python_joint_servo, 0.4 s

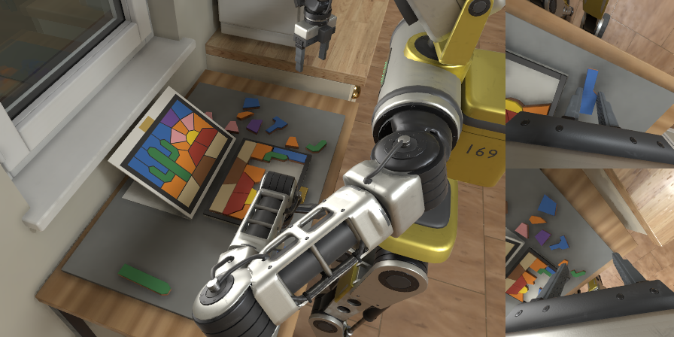R joints 63 87 -66 132 -93 88 -105, 300 -329 201, 0 0 -100, -50 -87 0, 81. L joints 68 56 -111 136 -128 74 -81, 241 186 51, 0 0 -100, -19 98 0, 26. Torso joints 472. Base. Camera 132 637 839, 22 -63 -75, -94 -33 0
right.servo_j([1.103, 1.524, -1.158, 2.311, -1.619, 1.544, -1.834])
right.gripper.move(0.081)
left.servo_j([1.185, 0.977, -1.930, 2.379, -2.239, 1.294, -1.410])
left.gripper.move(0.026)
torso.move(0.472)
base.move(0.000, 0.000, 0.000)

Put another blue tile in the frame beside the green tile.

left.servo_j([1.146, 0.856, -1.838, 2.360, -2.201, 1.384, -1.072])
left.gripper.move(0.023)
